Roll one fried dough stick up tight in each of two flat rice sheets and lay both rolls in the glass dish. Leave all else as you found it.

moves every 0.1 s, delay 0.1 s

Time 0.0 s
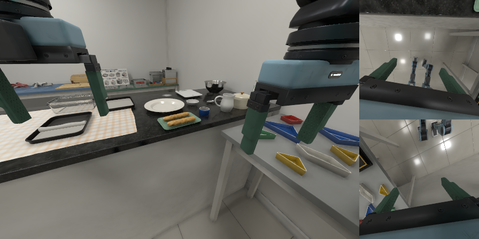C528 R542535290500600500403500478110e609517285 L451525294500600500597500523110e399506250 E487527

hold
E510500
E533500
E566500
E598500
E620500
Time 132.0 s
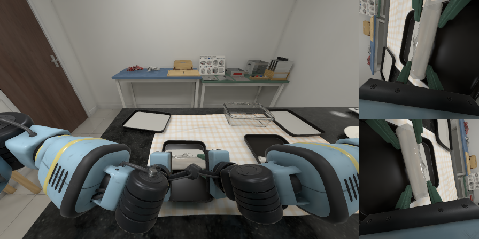C536 R518594312472566570499427568038e609547282 L491594311512567573501574432038e411546291 E500535

R500499500491500500500 L501499500491500500500
R500499500491500501500e501491498 L500499500490500500500
R500499500491500501500 L500499500490500500500
R500498500490500500500 L500500500490500500500
R500499500489500500500 L500500500490501500500
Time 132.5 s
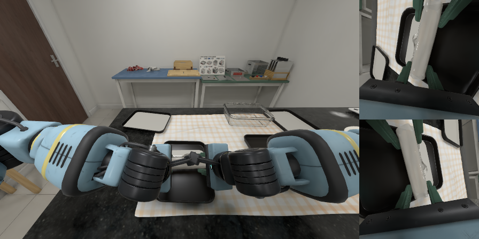C536 R518594312472576558499439579039e610544281 L491594312512579561501561421038e409545290 E500535

R500500500489500500500 L500500500489501500500e496496499
R499500500489500500500 L500500500489500500500
R499499500488500500500e497494501 L500499500488500500500
R500498501488500500500 L500498500488500500500
R500500501487500500500 L500499501487500500500
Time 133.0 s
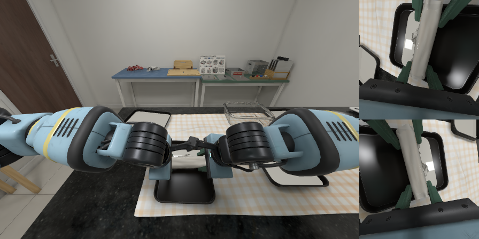C536 R518593312472587541499457590038e609541281 L491593312512589543501543410039e407543289 E500535

R500501499486500500500 L500500500486500500500
R500499500487500500500 L500498501486500500500
R500499500486500500500 L500499500486500500500
R500499500485500500500 L500499500486500500500
R500499500485500499500 L500499501486500500500
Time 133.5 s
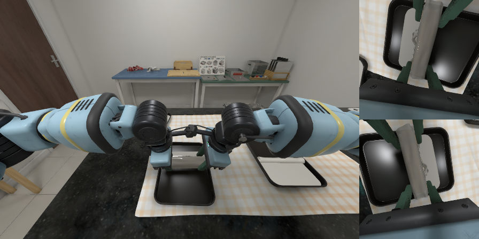C536 R518594313472594517499482598038e607541283 L491594312512597519501519402039e408544290 E500535

R499499500486500500500 L500499501485500500500
R499499500486500500500 L500499500485500499500
R500499501485500500500 L501499500486500499500
R500499501485500500500 L500498501486500500500
R500499500485500500500 L500498501485500500500
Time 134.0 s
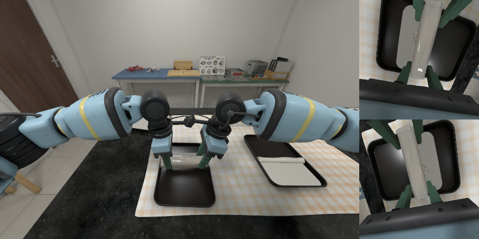C536 R518593313473596491499510600038e602543286 L491593312513599491501491400039e412547291 E500535

R500499500486500500500 L500500501486500500500
R500500500486500500500 L500501501486500500500
R500500500487500500500 L500500501487500500500
R500501500487500500500e489503505 L500500501487500500500
R500500500487500500500 L500500500488500500500
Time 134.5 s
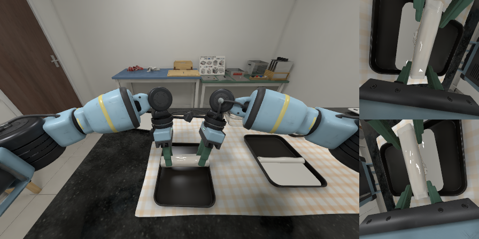C536 R518592313473590466500535593038e596547289 L491592313513593465501465406039e418550293 E500535

R501499500488500500500 L500500500488500500500e511503502
R500499500489500500500 L500500500489499500500
R500500500489500499500 L499501500489499500500
R500500500489500499500 L499501500489500500500e512500502
R500500500490500500500 L500500501490500500500
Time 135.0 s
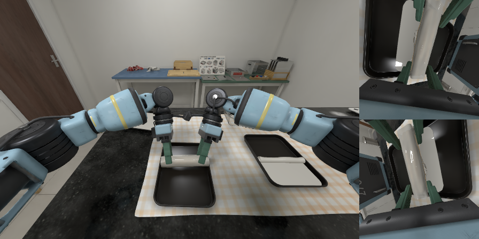C536 R518592313473580446500556583039e590549291 L491592313514583445501445417039e424553294 E500535

R500500500491499500500 L500499501491500501500e512498502
R500500500491499500500 L500500500491500501500
R500500500491500500500 L500499500492500500500
R500499500492500500500 L500500500492500500500
R500500500492500500500 L499501500492500500500
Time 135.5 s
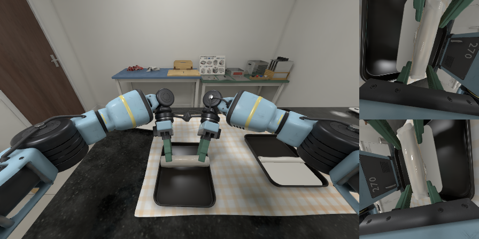C536 R518591313473569433500570572038e584552293 L491591313513572432501431428039e430553295 E500535

R500499500492500500500 L500501501492500500500e512500500
R500500499495500500500
R500500499
hold
hold
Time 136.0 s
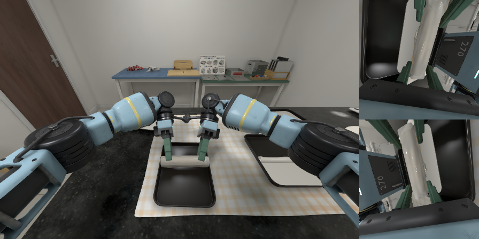C536 R518591313473562426500577564038e580554294 L491591313513564424501424435039e435553295 E500535

L500500500500500501509
hold
L500500500500500500500
hold
hold
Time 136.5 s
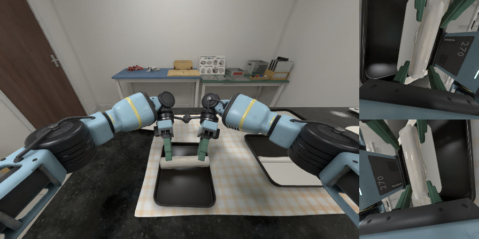C536 R518591313473562426500577564038e580554294 L491591313513564424501424435048e435553295 E500535

L501499501
L501498502
L500497502e504493500
L499497503
L500497503504500500500
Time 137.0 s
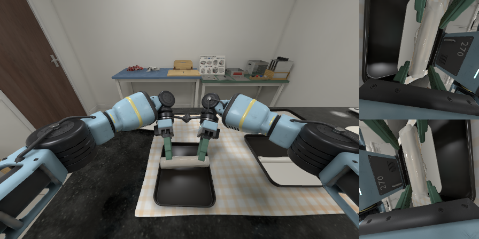C536 R518592313473562426500577564038e580554294 L491591314513564424501424435048e436553295 E500535

L500499502508500500500
L500497502511500500500e485486500
L500497502512500500500
L500496502512500500500
L500495502512500500500
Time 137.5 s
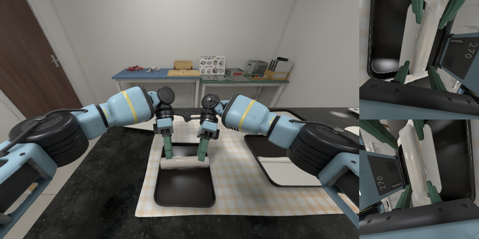C536 R518592313473562426500577564038e580554294 L491590315513575435501434425048e431547295 E500535

L500497500513500500500
L500498499514500500500
L500499498514500500500
L500499498515500500500e483487496
L499499498516500500500
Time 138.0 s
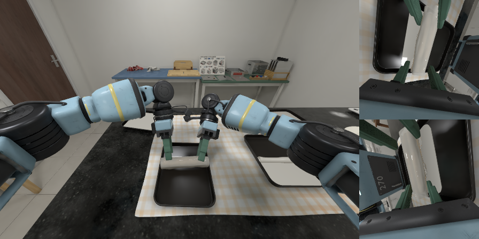C536 R518592313473562426500577564038e580554294 L491589315513589455501455411048e422542294 E500535

L499498498516500500500
L500498498517500500500
L501500498517500500500e487486494
L501500498517500500500
L501499497517500500500
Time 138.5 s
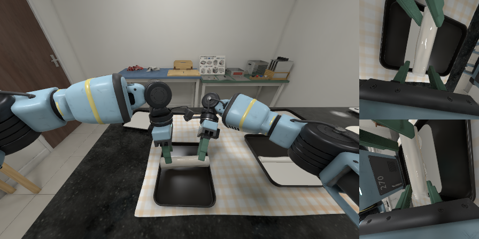C536 R518591313473562426500577564038e580554294 L491588314512598485501485401048e414534291 E500535

L501500496517500500500
L500500497516500500500
L499500498516500501500
L499500499515500501500
L500500499514500500500e497490496
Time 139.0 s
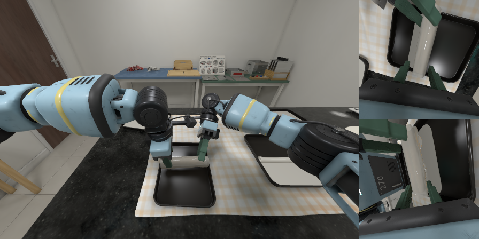C536 R518591313473562426500577564038e580554294 L491588313511598517501517401048e410529288 E500535

L500500498514500500500
L500500498514500500500
L500500498513500500500
L500501499512500500500
L500501499511500500500
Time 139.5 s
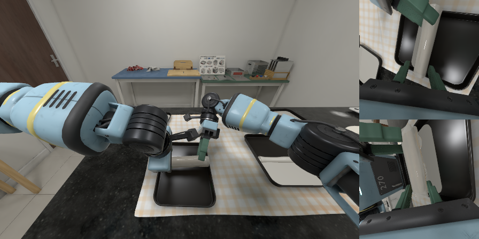C536 R518591313473562426500577564038e580554294 L491588312511590542501542409048e409524286 E500535

L500501498510500500500
L500500498510500500500
hold
L500500500
hold
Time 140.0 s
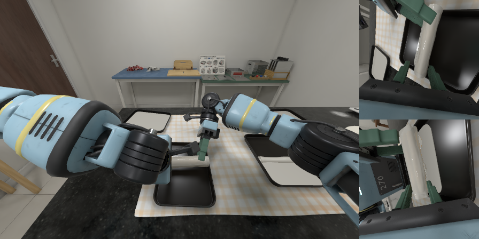C536 R518591313473562426500577564038e580554294 L491588311511581557501557418048e410524287 E500535

hold
L501503501500500501505
L501505502
L501506502501500500497
L500506501
